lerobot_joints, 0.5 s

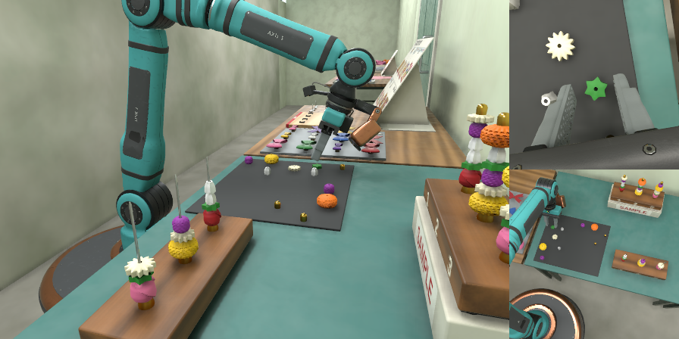R joints 11 6 106 -1 89 -2, 605 -105 46, -37 6 -93, 16 99 0, 38. Camera 582 -982 301, -15 93 -32, 99 15 -4
{"j1.pos": 10.7, "j2.pos": 6.4, "j3.pos": 106.3, "j4.pos": -0.6, "j5.pos": 89.0, "j6.pos": -1.5, "grip.pos": 35}

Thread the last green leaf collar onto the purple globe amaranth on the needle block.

{"j1.pos": 10.7, "j2.pos": 7.1, "j3.pos": 108.0, "j4.pos": -0.6, "j5.pos": 86.7, "j6.pos": -1.5, "grip.pos": 29}
